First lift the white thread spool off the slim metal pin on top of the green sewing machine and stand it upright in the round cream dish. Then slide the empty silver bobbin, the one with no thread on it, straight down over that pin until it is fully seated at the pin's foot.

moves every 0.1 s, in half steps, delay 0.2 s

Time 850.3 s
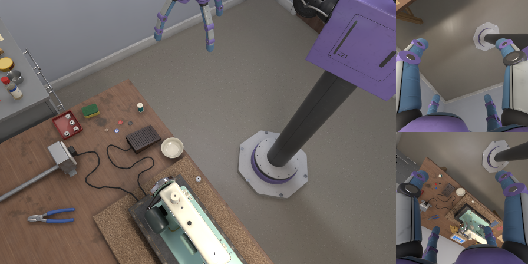C561 R508656425500600500554500416195t500390679i609500679m500609679r391500679 L706656329500600500417500555195t500610679i610500679m500390679r390500679

hold
Ri503500499r497500499
Ri513500494r487500494
Ri523500489r477500489
Ri526500486r474500486
Ri521500486r479500486
Ri514500489r486500489
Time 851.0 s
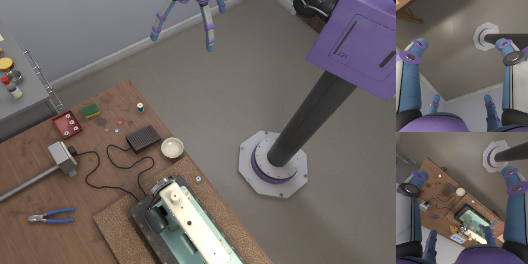C561 R508656425500600500554500416195t500390679i627500671m500609679r373500671 L706656329500600500417500555195t500610679i610500679m500390679r390500679

Ri505500495r495500495
Ri508500493r492500493
Ri505500496r495500496
Ri505500496r495500496
R499502497i502500498r498500498
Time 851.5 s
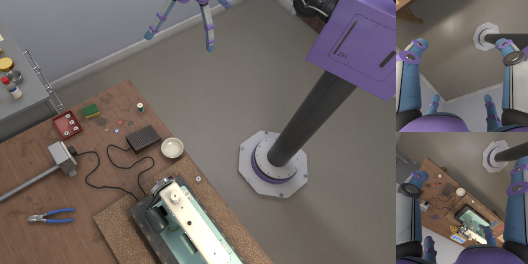C561 R508656425500600500554500416195t500390679i641500662m500609679r359500662 L706656329500600500417500555195t500610679i610500679m500390679r390500679

R498504495499498502500
R500506491497496501500i502500498r498500498
R499506488497496501500
R497508485495494502500
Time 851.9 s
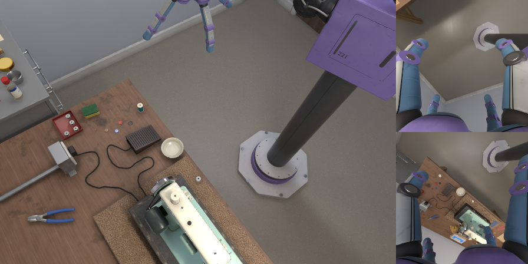C561 R508657425499600500555500416195t500390679i644500659m500609679r356500659 L706656329500600500417500555195t500610679i610500679m500390679r390500679

R498512478494494503500
R499514477494492503500
R499514472491492504500
R499516468489490503500
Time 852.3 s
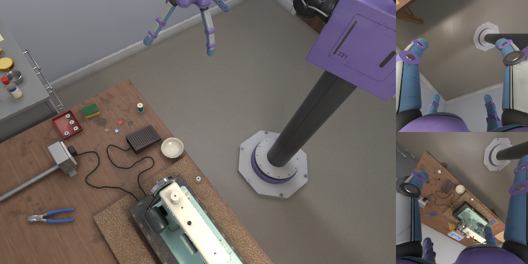C561 R508658421498600496558498419195t500390679i644500659m500609679r356500659 L706656329500600500417500555195t500610679i610500679m500390679r390500679

R501518464489490503500
R501520460488490505500
R503520456486490506500
R504520454484488505500
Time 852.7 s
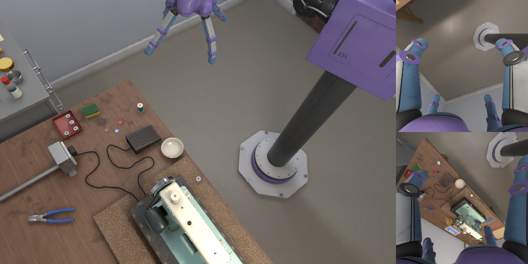C561 R507662414496599490564495423195t500390679i644500659m500609679r356500659 L706656329500600500417500555195t500610679i610500679m500390679r390500679

R504520450482488504500
R506520446482490504500
R508520443479490505500
R510520442479490505500
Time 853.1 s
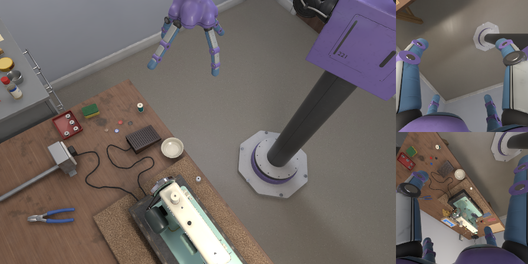C561 R508666404494598479570489430195t500390679i644500659m500609679r356500659 L706656329500600500417500555195t500610679i610500679m500390679r390500679

R511518440477492506500
R513516437475492505500
R513514437473494504500
R513514437473494504500
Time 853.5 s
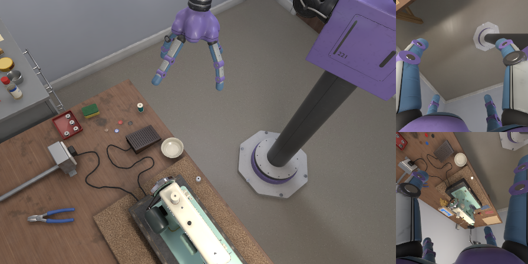C561 R510671391493594465576483437195t500390679i644500659m500609679r356500659 L706656329500600500417500555195t500610679i610500679m500390679r390500679

R515512438473496504500
R516508440473498504500
R515506442471498503500
R512504443471500503500
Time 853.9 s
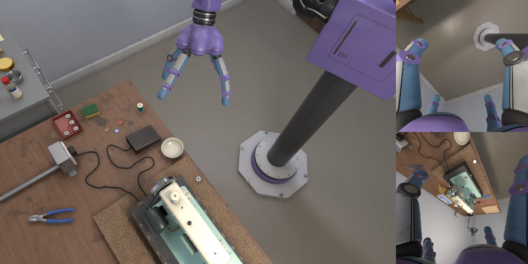C561 R513673377492586449579474444195t500390679i644500659m500609679r356500659 L706656329500600500417500555195t500610679i610500679m500390679r390500679

R511502445471502503500
R511500449471504503500
R506498454471506503500
R504498459471506503500
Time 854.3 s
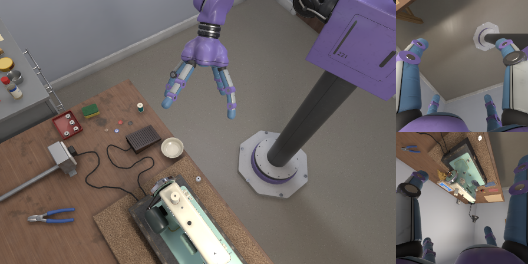C561 R516674364490574433579466450195t500390679i644500659m500609679r356500659 L706656329500600500417500555195t500610679i610500679m500390679r390500679

R502496462473508504500
R502496467475510505500
R497494471475510505500
R496496478476512503500
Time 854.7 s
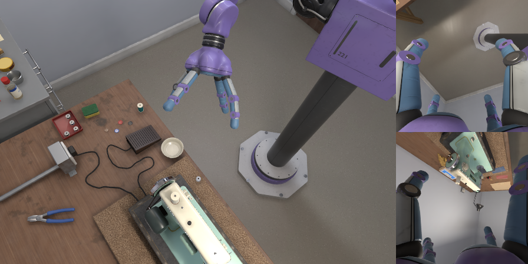C561 R516673354485559421578458453195t500390679i644500659m500609679r356500659 L706656329500600500417500555195t500610679i610500679m500390679r390500679

R493496483478514504500
R491496486479514505500
R489496492481514506500
R488498498483514507500
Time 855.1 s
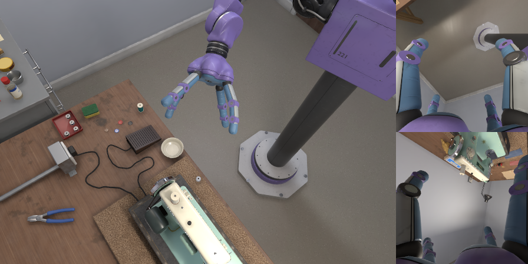C561 R516672349477547414575453454195t500390679i644500659m500609679r356500659 L706656329500600500417500555195t500610679i610500679m500390679r390500679

R488498501486516506500
R489498503486516506500
R487500507487514507500
R485502510487514507500
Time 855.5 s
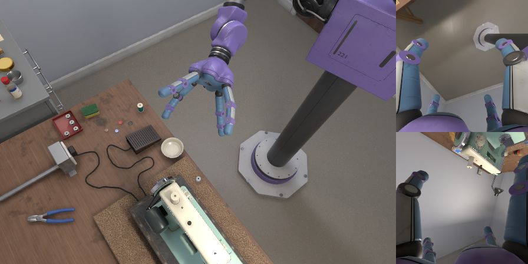C561 R512670348465533412572450452195t500390679i644500659m500609679r356500659 L706656329500600500417500555195t500610679i610500679m500390679r390500679

R487500511490516506500
R489500512492514507500
R491500513492514507500
R490502515493514505500
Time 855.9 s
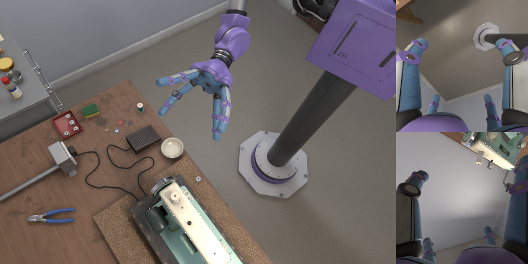C561 R509670350455524414570449450195t500390679i644500659m500609679r356500659 L706656329500600500417500555195t500610679i610500679m500390679r390500679

R493502514494512506500
R491500513494510506500
R491500513495510504500
R493500512497508505500
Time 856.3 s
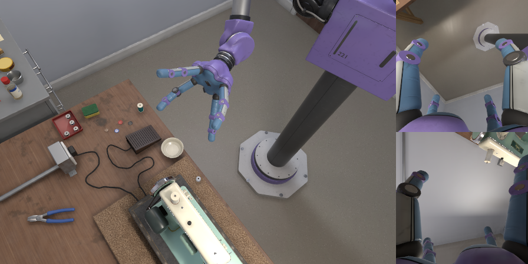C561 R507670353446517418567449446195t500390679i644500659m500609679r356500659 L706656329500600500417500555195t500610679i610500679m500390679r390500679

R496500512497508505500
R496502512498506504500
R496502507499506502500
R497500505499504502500
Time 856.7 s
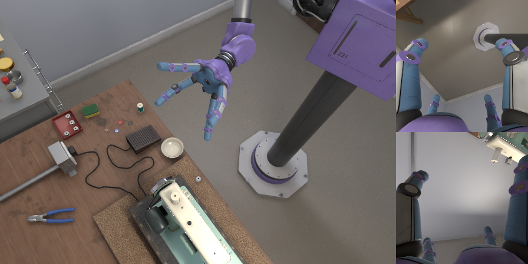C561 R505670356440512421565450443195t500390679i644500659m500609679r356500659 L706656329500600500417500555195t500610679i610500679m500390679r390500679

hold
hold
hold
hold
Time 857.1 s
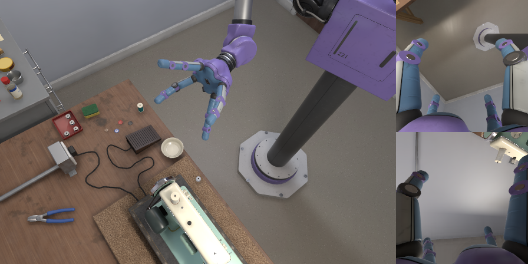C561 R504670357437511423564450441195t500390679i644500659m500609679r356500659 L706656329500600500417500555195t500610679i610500679m500390679r390500679

E491498
E467494
E435488
E406482
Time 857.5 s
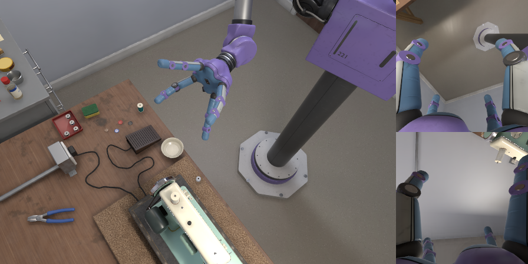C561 R504670357437511423564450441195t500390679i644500659m500609679r356500659 L706656329500600500417500555195t500610679i610500679m500390679r390500679

E393479
E400481
E427486
hold
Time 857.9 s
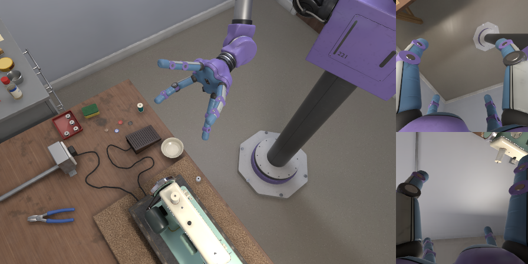C561 R504670357437511423564450441195t500390679i644500659m500609679r356500659 L706656329500600500417500555195t500610679i610500679m500390679r390500679

hold
hold
hold
hold
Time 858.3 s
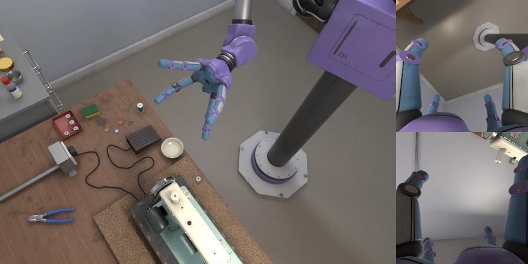C561 R504670357437511423564450441195t500390679i644500659m500609679r356500659 L706656329500600500417500555195t500610679i610500679m500390679r390500679

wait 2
E508502
E533506
E566513
E594518
E607520
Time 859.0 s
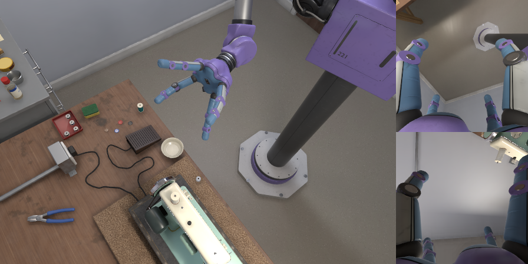C561 R504670357437511423564450441195t500390679i644500659m500609679r356500659 L706656329500600500417500555195t500610679i610500679m500390679r390500679

E600519
E573514
hold
hold
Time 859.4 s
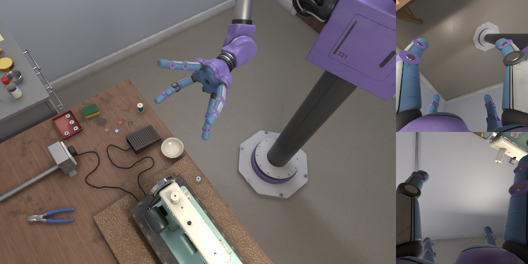C561 R504670357437511423564450441195t500390679i644500659m500609679r356500659 L706656329500600500417500555195t500610679i610500679m500390679r390500679

hold
hold
hold
hold
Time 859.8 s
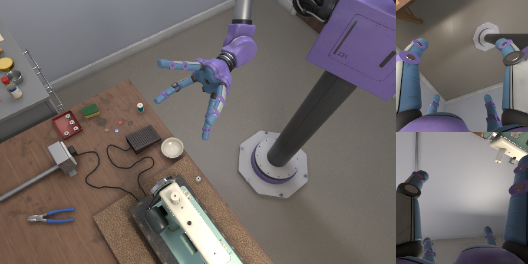C561 R504670357437511423564450441195t500390679i644500659m500609679r356500659 L706656329500600500417500555195t500610679i610500679m500390679r390500679

hold
R496500512504500500500t500503501i502500498m500497501r498500498
R496502520509498500500t500508502i499500500m500489503r501500500
R497502523510496498500t500505500i502500498m500496500r498500498
R498502517510496498500t500501500m500499500
R497502514509496500500t500507502i502500498m500489503r498500498
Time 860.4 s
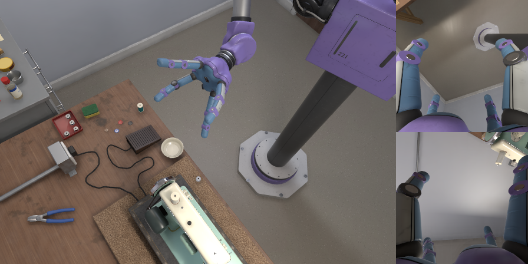C561 R504670359438513423564452440192t500394680i643500661m500606680r357500661 L706656329500600500417500555195t500610679i610500679m500390679r390500679

R496504516509496500500t500502499i504500496m500498499r496500496
R496504516509496500500t500502498m500500498
R498504512509494500500t500500498m500504497
R499504511507496499500t500503499m500499498
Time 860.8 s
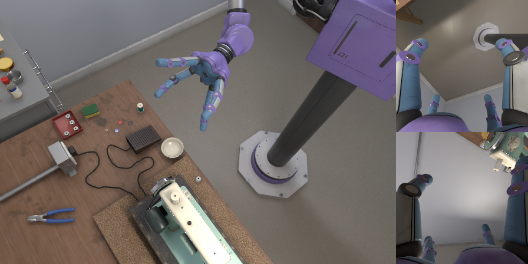C561 R503671363440519422566457439177t500400681i640500662m500597682r360500663 L706656329500600500417500555195t500610679i610500679m500390679r390500679

R496506512507496499500t500504500m500497499
R497506510507496499500t500505500m500495500
R497506510505496498500m500495500
R498506508504496497500m500494500
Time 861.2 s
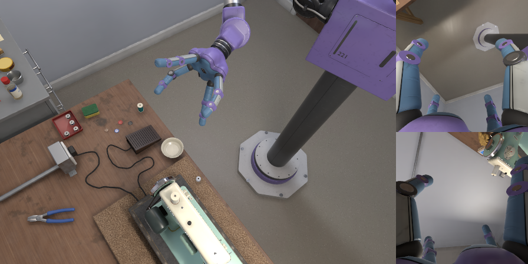C561 R503672366443524422568461438176t500402679i641500662m500598679r359500662 L706656329500600500417500555195t500610679i610500679m500390679r390500679

R498508504t500507500m500495500
R497512501497500496500t500502500m500494500
R499518497492500494500t500507500m500494500
R500520496488500489500t500501500m500494500
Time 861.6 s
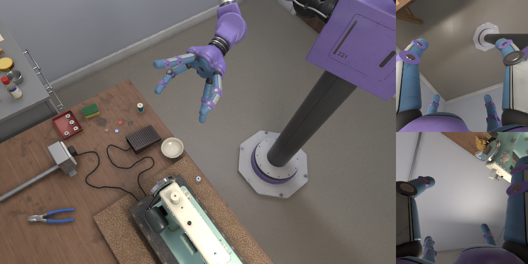C561 R503674367445527421569461439165t500407679i641500662m500592679r359500662 L706656329500600500417500555195t500610679i610500679m500390679r390500679

R500520496487502486500t500507500m500494500
R503518495487502486500t500502501i504500496m500492501r495500496
R503518495485502485500t500509501i501500499m500482501r499500499
R498518495487502486500t500502500i505500495m500497500r495500496
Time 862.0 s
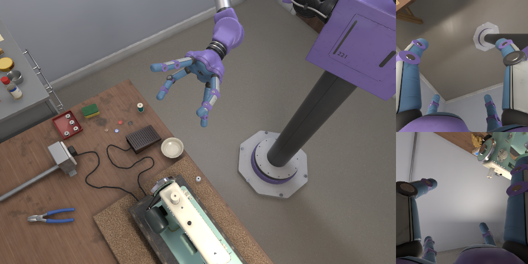C561 R503677366446525419566452442152t500413679i641500662m500585679r359500662 L706656329500600500417500555195t500610679i610500679m500390679r390500679

R499518493489502490500t500507499m500499499
R500516491495502493500t500502499i506500495m500496499r496500496
R498512490500500496500t500508500i502500498m500482499r501500501
R498510487505498496500t500503500i505500495m500499500r497500497
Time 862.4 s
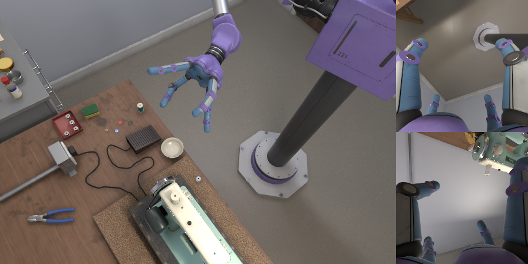C561 R503681365448522418560441446137t500419679i640500663m500576679r358500661 L706656329500600500417500555195t500610679i610500679m500390679r390500679

R495508488508498497500t500503500m500502500
R489504490512498499500t500504500
R492502489514496499500m500499500
R490504488514496499500t500505500
